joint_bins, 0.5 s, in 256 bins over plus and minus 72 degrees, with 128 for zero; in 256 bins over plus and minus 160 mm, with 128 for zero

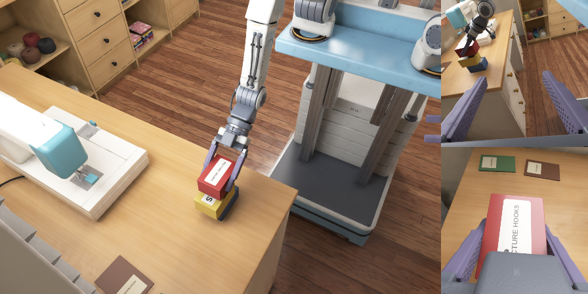R joints 3 49 118 -3 -39 1, 842 -201 916, 78 0 -62, 1 -100 0, 68. L joints 51 39 127 44 82 0, 525 220 1040, 12 -94 -31, -98 -6 -18, 80. Torso joints 755. Camera 1248 100 1651, -53 -37 -76, -52 85 -5

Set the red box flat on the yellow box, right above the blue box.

128 131 127 128 126 128 187 128 128 128 128 128 128 255 128
